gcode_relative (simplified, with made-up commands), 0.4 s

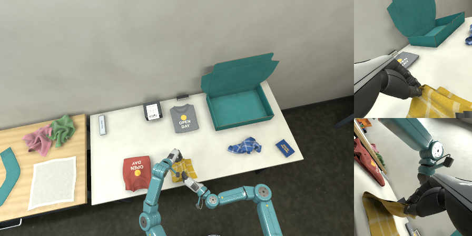R 640 116 81, 73 26 -64, 42 56 71, 0, tips 15 38 126, 21 50 126, 4 49 126. L 746 117 84, 0 -36 -93, -91 38 -14, 0, tips 14 -38 126, 21 -50 125, 5 -49 126. Base. Camera 426 131 1344, 43 -3 -90, -18 -98 -5

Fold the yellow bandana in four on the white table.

T1 G91 G1 X-2.9 Y-31.4 Z-23.6 A7.5 B0.2 C0.2 S0.6
T2 G91 G1 X-2.6 Y-31.1 Z-22.2 A7.4 B-0.1 C0.1 S0.0
